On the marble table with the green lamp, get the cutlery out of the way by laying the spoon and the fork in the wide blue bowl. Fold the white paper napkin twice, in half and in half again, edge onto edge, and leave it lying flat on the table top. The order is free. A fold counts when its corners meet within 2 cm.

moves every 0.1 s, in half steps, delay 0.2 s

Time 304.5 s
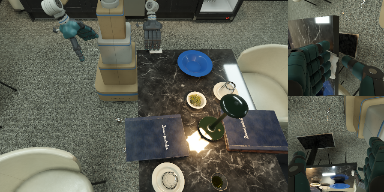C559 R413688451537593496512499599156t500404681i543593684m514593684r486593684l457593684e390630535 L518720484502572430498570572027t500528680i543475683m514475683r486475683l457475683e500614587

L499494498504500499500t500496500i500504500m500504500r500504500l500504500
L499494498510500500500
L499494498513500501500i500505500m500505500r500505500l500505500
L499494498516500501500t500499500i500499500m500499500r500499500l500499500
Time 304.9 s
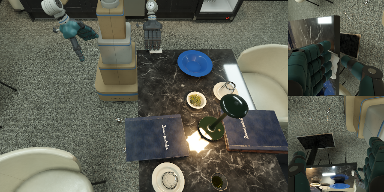C559 R413688451537593496512499599156t500404681i543593684m514593684r486593684l457593684e390630535 L518719484502571430498570571022t500526680i543478683m514478683r486478683l457478683e500614587

L499494498520500501500t500498500i500501500m500501500r500501500l500501500
L502492499522500500500i500503500m500503500r500503500l500503500
L502492496520500501500t500496501i500505500m500505500r500505500l500505500
L499494496520500501500
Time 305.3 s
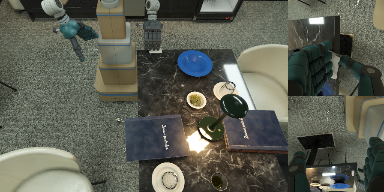C559 R413689451537593496512499599156t500404681i543593684m514593684r486593684l457593684e390630535 L518719484501580439498561579018t500524680i543480683m514480683r486480683l457480683e500614587

L499494496520500501500t500496500i500504500m500504500r500504500l500504500
L501494497520500501500t500498500i500502500m500502500r500502500l500502500
L501496497520500501500t500495498i500503499m500503499r500503499l500503499
Lt500492497i500504499m500504499r500504499l500504499
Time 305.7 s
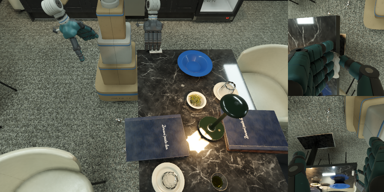C559 R413689451537593496512499599156t500404681i543593684m514593684r486593684l457593684e390630535 L518717482501587452498548587010t500520680i543484684m514484684r486484684l457484684e500616584

hold
Lt500495498
Lt500496499i500503499m500503499r500503499l500503499
hold
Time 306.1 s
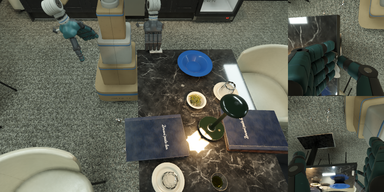C559 R413689451537593496512499599156t500404681i543593684m514593684r486593684l457593684e391630535 L518717482501591457498543590002t500515679i543486683m514486683r486486683l457486683e501617581

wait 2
L498500504516500501500
L497498502529500504500
L498498501536500502500t500499500i500501500m500501500r500501500l500501500
L499498503536500502500t500504501i500497500m500497500r500498500l500497500
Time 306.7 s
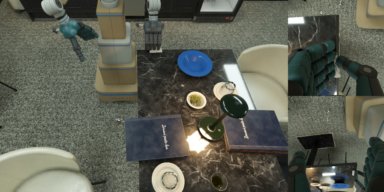C559 R413688451537593496512499599156t500404681i543593684m514593684r486593684l457593684e391630535 L518716482501593464498536593001t500514679i543487683m514487683r486487683l457487683e501618580

L498498504529500504500t500507502i500495501m500495501r500495501l500495501
L499500506524500503500
L498500504520500501500t500508501i500494500m500493500r500493500l500493500
L498500504518500502500t500504500i500497500m500495500r500495500l500495500
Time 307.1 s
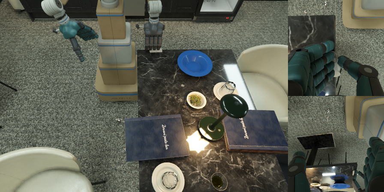C559 R413689450537593496512499599156t500404681i543593684m514593684r486593684l457593684e391630535 L518715482501599485497515599008t500518680i543484683m514484683r486484683l457484683e504623571

L497500502519500504500t500507500i500494500m500491500r500491500l500491500
L498498501519502504500t500503500i500498500m500494500r500494500l500494500
L498498501518502502500t500507500i500495500m500490500r500490500l500490500
L497498502517500503500t500504500i500498501
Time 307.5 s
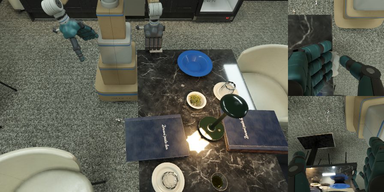C559 R413688451537593496512499599156t500404681i543593684m514593684r486593684l457593684e391630535 L518715483501600499497501600020t500524680i543478683m514478683r486478683l457478683e506625564

L497500502511500502500t500507500i500496501m500489501r500489501l500489501
Lt500505500i500498501
hold
L497502499
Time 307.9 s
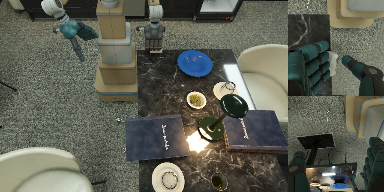C559 R413689451537593496512499599156t500404681i543593684m514593684r486593684l457593684e391630535 L518714483500600508496492600033t500530680i543471683m514471683r486471683l457471683e508627558

L498502490
L498504480
L498504472m500497501r500497501l500497501
L500502468m500498501r500498501l500498501
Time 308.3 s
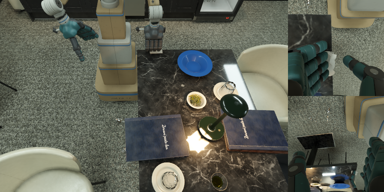C559 R413688451537593496512499599156t500404681i543593684m514593684r486593684l457593684e391630535 L518714481501600508496492600038t500532680i543468683m514468683r486468683l457468683e508627557

L499504467
L499504467m500499501r500499501l500499501
L499504467i500502500m500499500r500499500l500499500
L497504468
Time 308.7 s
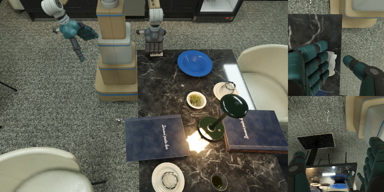C559 R413689451537593496512499599156t500404681i543593684m514593684r486593684l457593684e391630535 L518714475501600508496492600037t500532680i543469684m514469684r486469684l457469684e510629550

L497504468
L497502475
L498494487497502502500m500498501r500498501l500498501
L497486499
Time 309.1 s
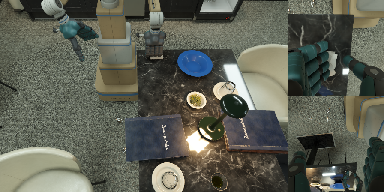C559 R413689451537593496512499599156t500404681i543593684m514593684r486593684l457593684e391630535 L519714467501600508496492600036t500532680i543470683m514470683r486470683l457470683e511629543

L496480505496502501500m500500501r500500501l500499501
L498474504494500502500m500501500r500501500l500501500
L498476504494500502500
L498480501496500501500
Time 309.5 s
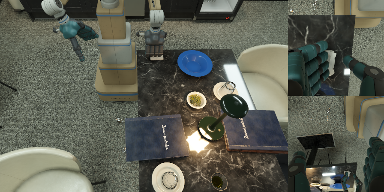C559 R413688451537593496512499599156t500404681i543593684m514593684r486593684l457593684e391630536 L518711467500600505497495600037t500532680i543469684m514469684r486469684l457469684e512629544

L497488502497500499500m500501500r500501500l500501500
L498494501
hold
hold
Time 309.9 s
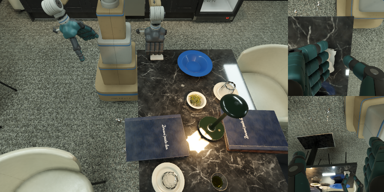C559 R413688451537593496512499599156t500404681i543593684m514593684r486593684l457593684e391630536 L518708467500600502497498600036t500532680i543470684m514470684r486470684l457470684e511629547

L498498501500494500500
L497498502500488500500
L494498502503478501500
L492500503503470501500
L491500501503466501500
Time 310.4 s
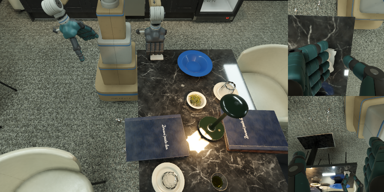C559 R413688451537593496512499599156t500404681i543593684m514593684r486593684l457593684e391630536 L518708467500600503493497600035t500532680i543471684m514471684r486471684l457471684e511629547

L491500504503464501500
L490500502503462501500
L490500502503462501500
L491500501503464501500
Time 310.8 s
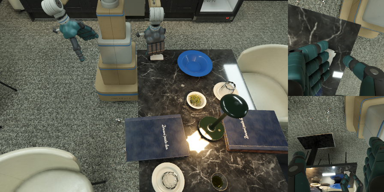C559 R413688451537593496512499599156t500404681i543593684m514593684r486593684l457593684e391630536 L517709467498600505468495595035t500532680i543471684m514471684r486471684l457471684e511629546

L494502502503466501500
L495502503501470502500
L497502502501476502500
L497508502501486502500
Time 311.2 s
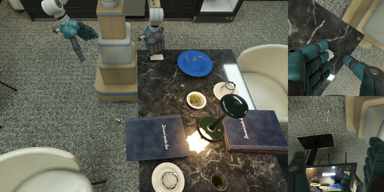C559 R413688451537593496512499599156t500404681i543593684m514593684r486593684l457593684e391630536 L515710467496600506443492582035t500532680i543471684m514471684r486471684l457471684e511629545

L496516501500496500500
L497520502
L497518502
L498510504
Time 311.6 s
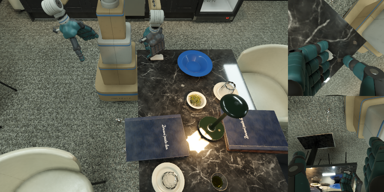C559 R413688451537593496512499599156t500404681i543593684m514593684r486593684l457593684e391630536 L514712468494600507434491575035t500532680i543471684m514471684r486471684l457471684e511629544

hold
hold
hold
L499502506501504502500
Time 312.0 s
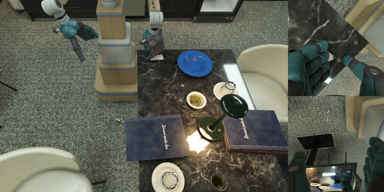C559 R413688451537593496512499599156t500404681i543593684m514593684r486593684l457593684e391630536 L514714467495600506434492575035t500532680i543471684m514471684r486471684l457471684e511629544

L501502512501512502500
L502502520501520502500
L502502528503526501500
L503502532503530501500
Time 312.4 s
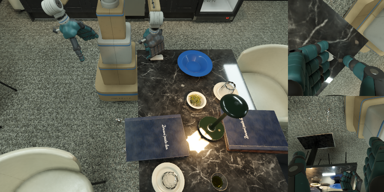C559 R413689451537593496512499599156t500404681i543593684m514593684r486593684l457593684e391630535 L515714468495600506439492579035t500532680i543471684m514471684r486471684l457471684e511629545

L505502535503534501500m500500499r500500499
L507502534503534501500
L506502533503534501500
L504502534501534502500
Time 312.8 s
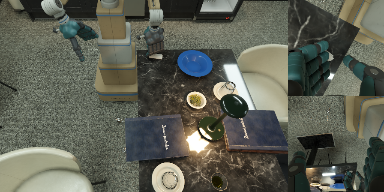C559 R413689451537593496512499599156t500404681i543593684m514593684r486593684l457593684e391630536 L516714474497600507458492591035t500532680i543471683m514471683r486471683l457471683e510629549

L504502534500534500500
L506500533502534499500m500499500r500499500
L504500531503530501500
L504500524503522501500
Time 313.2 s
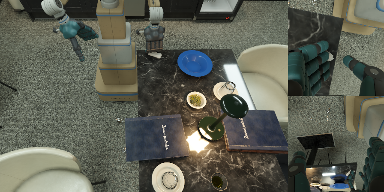C559 R413689451537593496512499599156t500404681i543593684m514593684r486593684l457593684e391630535 L517715480498600507482493598035t500532680i543471683m514471683r486471683l457471683e509628555

L503502518500514500500
L500506514489508498500
L500508514477504499500
L499508516473500499500
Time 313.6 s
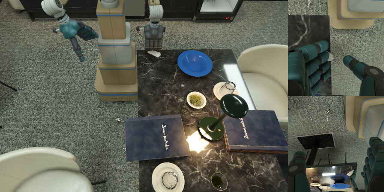C559 R413689451537593496512499599156t500404681i543593684m514593684r486593684l457593684e391630535 L518715483500600506497494600035t500532680i543471683m514471683r486471683l457471683e508627558

L497510514472500498500
L499510513470500499500
L498510511470500499500
L500510510470500499500
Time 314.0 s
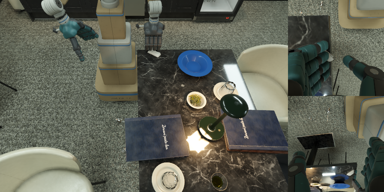C559 R413688451537593496512499599156t500404681i543593684m514593684r486593684l457593684e391630535 L518716485500599485498515599035t500532680i543471683m514471683r486471683l457471683e504623570

L500510510470500499500
L500510510469500497500
L500508510472500498500
L500504507483500500500
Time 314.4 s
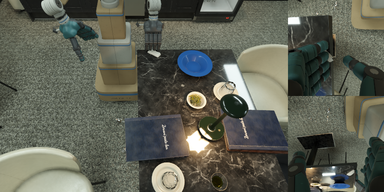C559 R413689451537593496512499599156t500404681i543593684m514593684r486593684l457593684e390630535 L518718486500593463498537593035t500532680i543471683m514471683r486471683l457471683e501618581

hold
L499500503
Lr500501500
L499498503m500501500
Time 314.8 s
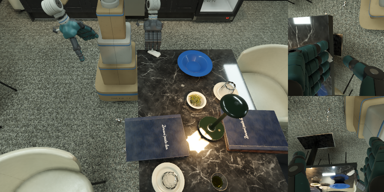C559 R413689451537593496512499599156t500404681i543593684m514593684r486593684l457593684e390630535 L518719486501588453498547588036t500532680i543470683m514470683r486470683l457470683e500615585

L499488503
L499478503
L493484500499500498500
L487498499
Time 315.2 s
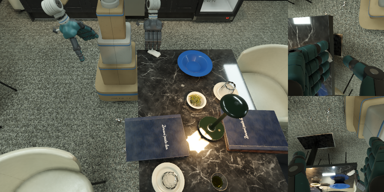C559 R413689451537593496512499599156t500404681i543593684m514593684r486593684l457593684e390630535 L518718487501588453498547588035t500532680i543471684m514471684r486471684l457471684e500615585

L490510500
L496516501
L500510500
L501500497t500498500i500502500m500502500r500502500l500502500
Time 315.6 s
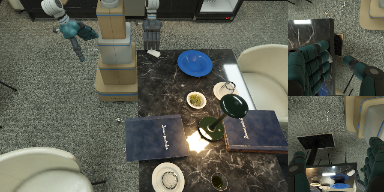C559 R413689451537593496512499599156t500404681i543593684m514593684r486593684l457593684e391630535 L516718486501588453498547588035t500532680i543471684m514471684r486471684l457471684e498615585

L499498498t500497500i500501500m500501500r500501500l500501500
L501496497t500498500i500502500m500502500r500502500l500502500
L501496497i500501500m500501500r500501500l500501500
L499496496t500496499i500502500m500502500r500502500l500502500
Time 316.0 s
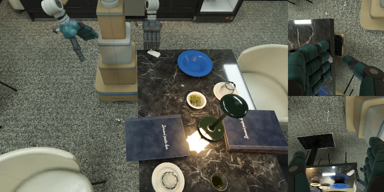C559 R413689451537593496512499599156t500404681i543593684m514593684r486593684l457593684e390630535 L516719486501588453498547588033t500531680i543472683m514472683r486472683l457472683e498615584

L499496496t500495500i500505500m500505500r500505500l500505500
L499494496
L501494497t500496500i500505500m500505500r500505500l500505500
L501496497t500495500i500505500m500505500r500505500l500505500
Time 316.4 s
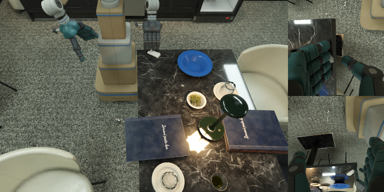C559 R413689451537593496512499599156t500404681i543593684m514593684r486593684l457593684e390630535 L516718484501588453498547588026t500528680i543475683m514475683r486475683l457475683e498616584

L499496496t500495500i500505500m500505500r500505500l500505500
Li500505500m500505500r500505500l500505500
L500496500t500499500i500501500m500501500r500501500l500501500
Lt500496498i500502499m500502499r500502499l500502499
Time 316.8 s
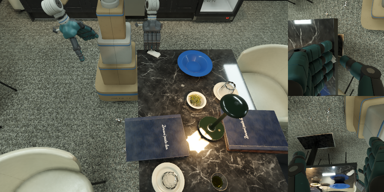C559 R413688451537593496512499599156t500404681i543593684m514593684r486593684l457593684e390630535 L516718483501588453498547588016t500523680i543481684m514481684r486481684l457481684e498616583

Lt500496500i500504500m500504500r500504500l500504500
Lt500499500i500501500m500501500r500501500l500501500
Lt500497500i500501500m500501500r500501500l500501500
Lt500498501i500502500m500502500r500502500l500502500
L498500501t500499500i500501500m500501500r500501500l500501500
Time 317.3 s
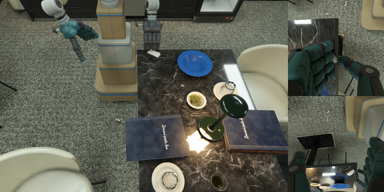C559 R413689451537593496512499599156t500404681i543593684m514593684r486593684l457593684e391630535 L516718483501588453498547588009t500519680i543484683m514484683r486484683l457484683e498616583

Lt500500501i500502500m500502500r500502500l500502500
Lt500499500
Lt500496498i500502499m500502499r500502499l500502499
Lt500499500i500501500m500501500r500501500l500501500
Lt500497499i500502499m500502499r500502499l500502499
Lt500495498i500503499m500503499r500503499l500503499
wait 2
Lt500498500
